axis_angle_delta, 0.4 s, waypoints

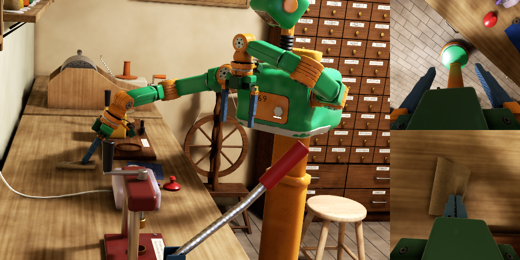R 405 -503 23, 35 -35 -87, -73 -68 -2, 2. L 278 -30 226, 0 0 -100, 0 -100 0, 80. Camera 1732 752 607, -82 -52 -25, -55 83 8

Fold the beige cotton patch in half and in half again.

right position: 0.1 0.4 -0.4; rotation: 0.03 0.03 -1.00 2.0; gripper: 0.3
left position: 0.0 0.0 0.0; rotation: -0.85 -0.49 0.21 0.1
